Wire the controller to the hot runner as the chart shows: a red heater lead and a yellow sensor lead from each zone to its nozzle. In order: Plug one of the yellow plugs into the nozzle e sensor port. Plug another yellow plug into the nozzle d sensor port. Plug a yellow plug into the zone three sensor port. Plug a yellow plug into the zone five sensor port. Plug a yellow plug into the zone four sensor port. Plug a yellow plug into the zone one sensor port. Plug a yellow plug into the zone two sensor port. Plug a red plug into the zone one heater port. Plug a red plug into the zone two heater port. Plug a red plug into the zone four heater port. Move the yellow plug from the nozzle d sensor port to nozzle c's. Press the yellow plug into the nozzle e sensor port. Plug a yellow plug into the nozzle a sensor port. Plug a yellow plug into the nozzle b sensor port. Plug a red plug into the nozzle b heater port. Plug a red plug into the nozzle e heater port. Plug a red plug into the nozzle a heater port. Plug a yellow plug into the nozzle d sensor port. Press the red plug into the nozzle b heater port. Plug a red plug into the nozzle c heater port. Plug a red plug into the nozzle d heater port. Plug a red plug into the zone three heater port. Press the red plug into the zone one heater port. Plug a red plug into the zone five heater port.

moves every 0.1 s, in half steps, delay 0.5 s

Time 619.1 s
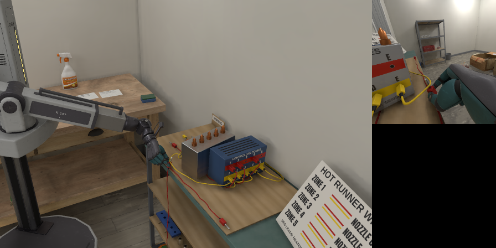C529 R486750609570568477482486403000t515540620i515564622m507533570r492529564l483531557e430713642

R490500493510504528500
R489504495509504526500
R489508495507502519500
R492512494505500511500t507536476
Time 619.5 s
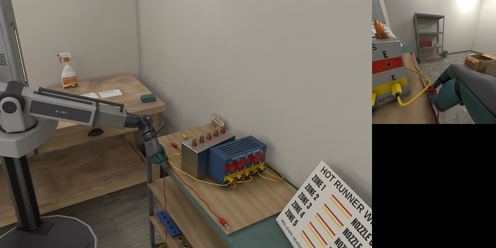C529 R483749609559578480481489402000t515540620i515564622m507533570r492529564l483531557e433708640

R489516495506500506500
R489516495504500505500
R486510495
R485504494
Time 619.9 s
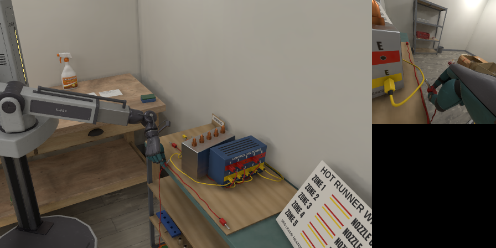C529 R480750608542589485481492402000t515540620i515564622m507533570r492529564l483531557e438702638

R483500493501500498500
R482500495502500497500
R479500495
R479500495501500498500
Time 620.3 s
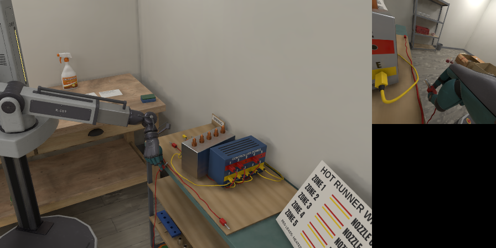C529 R478753607537592488481494402000t515540620i515564622m507533570r492529564l483531557e437703636

R485500494501500498500
R489502495501500498500
hold
hold
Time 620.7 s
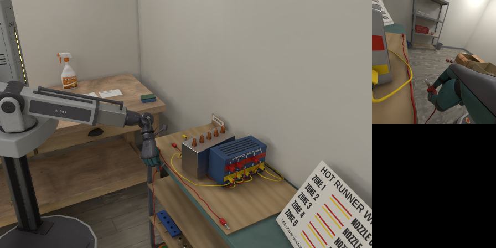C529 R473753607537592489481496402000t515540620i515564622m507533570r492529564l483531557e433703635

hold
hold
hold
hold
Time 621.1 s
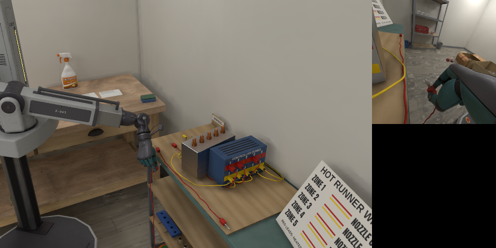C529 R470754606539592489481496402000t515540620i515564622m507533570r492529564l483531557e429703634

hold
hold
hold
hold
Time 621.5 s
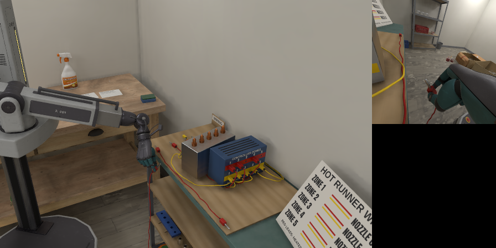C529 R470754606539592489481496402000t515540620i515564622m507533570r492529564l483531557e429703634

hold
hold
hold
hold
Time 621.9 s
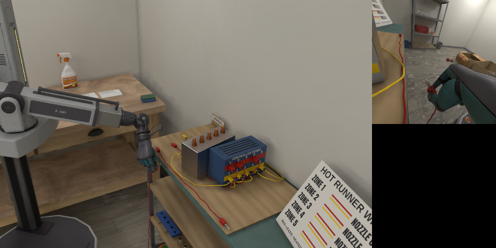C529 R470754606539592489481496402000t515540620i515564622m507533570r492529564l483531557e429703634

hold
hold
hold
hold
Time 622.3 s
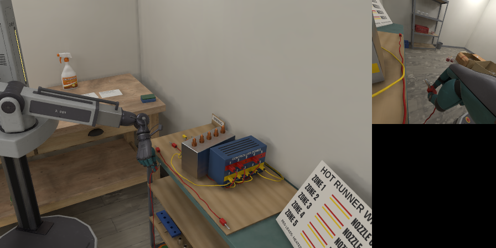C529 R470754606539592489481496402000t515540620i515564622m507533570r492529564l483531557e429703634

hold
hold
Rt507535477
hold
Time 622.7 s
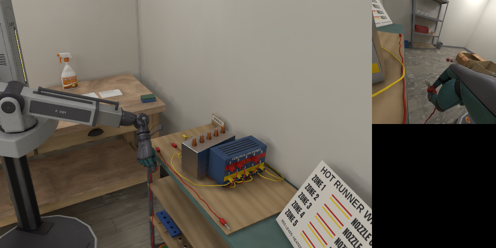C529 R470754606539592489481496402000t515540620i515564622m507533570r492529564l483531557e429703634

hold
hold
hold
hold
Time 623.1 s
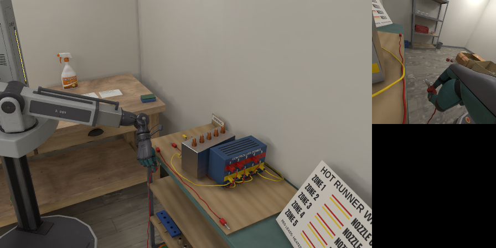C529 R470754606539592489481496402000t515540620i515564622m507533570r492529564l483531557e429703634

hold
hold
hold
hold
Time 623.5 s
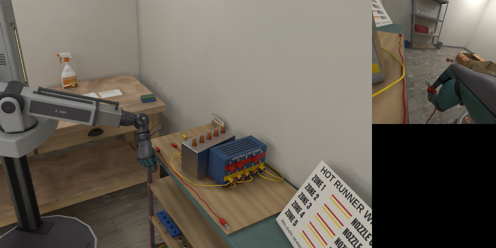C529 R470754606539592489481496402000t515540621i515564622m507533570r492529564l483531557e429703634

hold
hold
hold
hold
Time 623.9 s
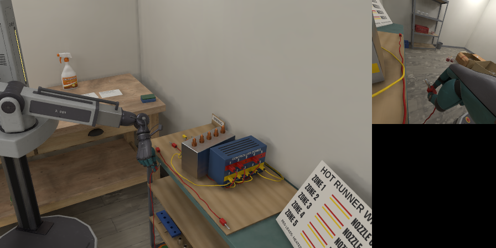C529 R470754606539592489481496402000t515540621i515564622m507533570r492529564l483531557e429703634

hold
hold
hold
hold
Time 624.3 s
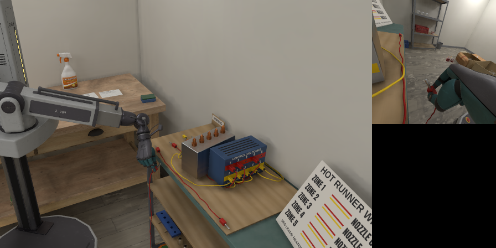C529 R470754606539592489481496402000t515540621i515564622m507533570r492529564l483531557e429703634

hold
hold
hold
hold
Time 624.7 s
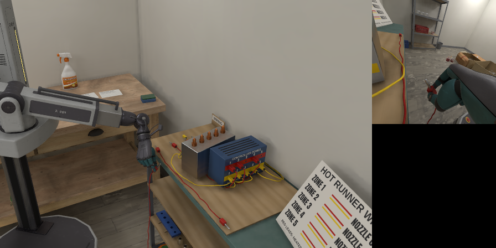C529 R470754606539592489481496402000t515540621i515564622m507533570r492529564l483531557e429703634

hold
hold
hold
hold
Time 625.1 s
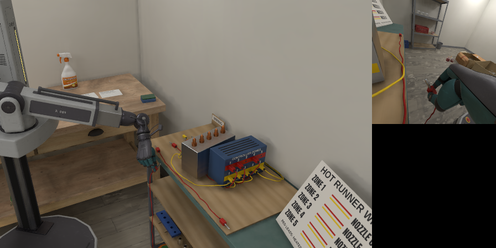C529 R470754606539592489481496402000t515540621i515564622m507533570r492529564l483531557e429703634

hold
hold
hold
hold
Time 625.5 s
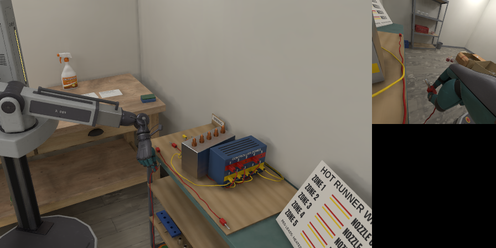C529 R470754606539592489481496402000t515540621i515564622m507533570r492529564l483531557e429703634

hold
hold
hold
hold
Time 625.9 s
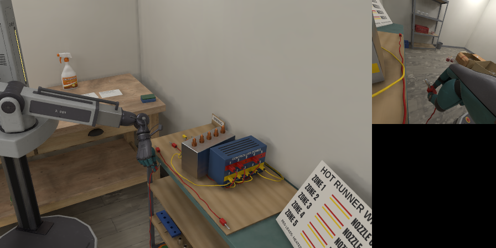C529 R470754606539592489481496402000t515540621i515564622m507533570r492529564l483531557e429703634

Rt506535478i509457478
hold
hold
hold
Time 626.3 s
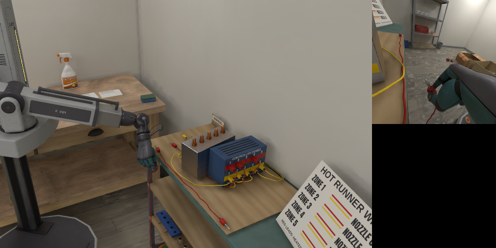C529 R470754606539592489481496402000t515540621i515564622m507533570r492529564l483531557e429703634

R502484494501500498500
R505466489499498497500
R506450485501496496500
R508438481502494494500
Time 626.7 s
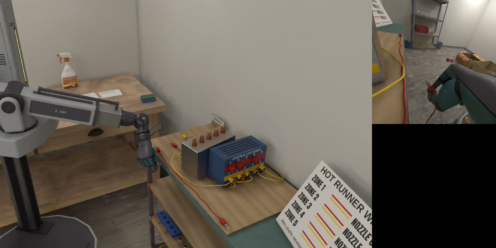C529 R470754606539592489481496402000t515540621i515564622m507533570r492529564l483531557e429703634

R507432478502494494500
R508432481500494493500
R510434482499494494500
R510434482499494494500
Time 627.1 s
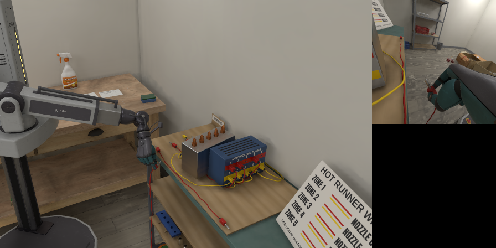C529 R470750605540591489482497402000t515540621i515564622m507533570r492529564l483531557e428700634

R509436480500496493500
R507436478500496493500
R508434481502494494500
R508434481502494494500
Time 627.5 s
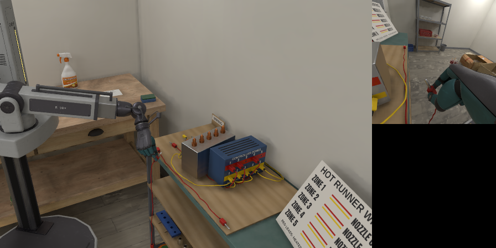C529 R472734601545589492486498401000t515540621i515564622m507533570r492529564l483531557e426689629

R508436481500494493500
R508436481500494493500
R509434480500496493500
R509434480500496493500
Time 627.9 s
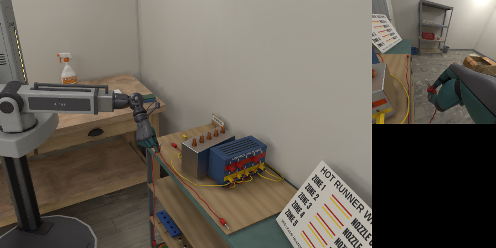C529 R474719597549587494490499400000t515540621i515564622m507533570r492529564l483531557e424677625

R509436480499494494500
R507434478500494493500
R509434480502494494500
R509434480502494494500
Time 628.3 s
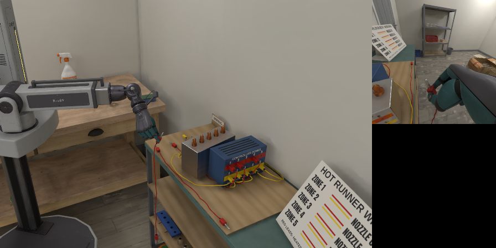C529 R475704594553585497495500400000t515540621i515564622m507533570r492529564l483531557e422666621

R509434480500496493500
R511434481500496493500
R511434481500494493500
R509434480500494493500
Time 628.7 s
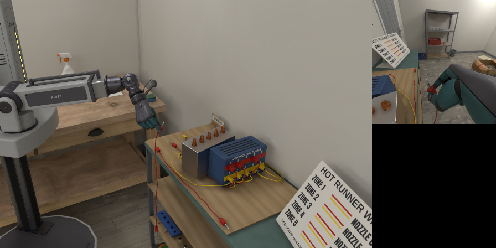C529 R477689590557582500499501400000t515540621i515564622m507533570r492529564l483531557e421655617

R509434480500494493500
R510434482502494494500
R509432480502494494500
R509434480500494493500
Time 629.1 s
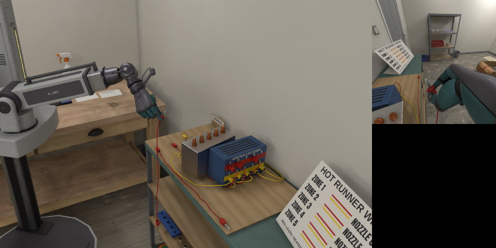C529 R479674586560580503503501400000t515540621i515564622m507533570r492529564l483531557e421644613

R509436480499496494500
R509436480499496494500
R510436482502494494500
R510432482502494494500
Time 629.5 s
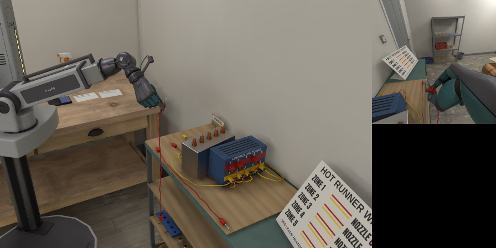C529 R481659582564577506508502400000t515540621i515564622m507533570r492529564l483531557e421633608

R509434480500494493500
R510434478500494493500
R510434478502494494500
R510434478502496494500
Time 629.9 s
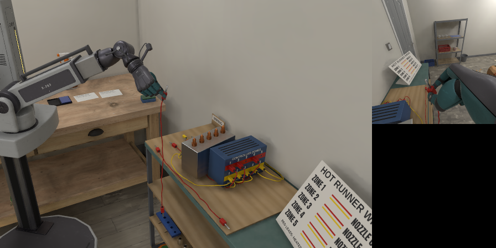C529 R482647579566575508511501401000t515540621i515564622m507533570r492529564l483531557e421622604

R511436481500496493500
R508434481500494493500
R508434481500494493500
R509434480500494493500
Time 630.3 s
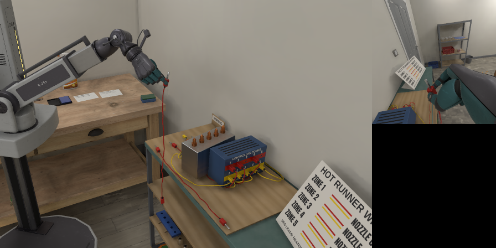C529 R484630574569571512517501401000t515540621i515564622m507533570r492529564l483531557e421610599

R509434480502494494500
R509434480502494494500
R509434480500494493500
R509438480500496493500
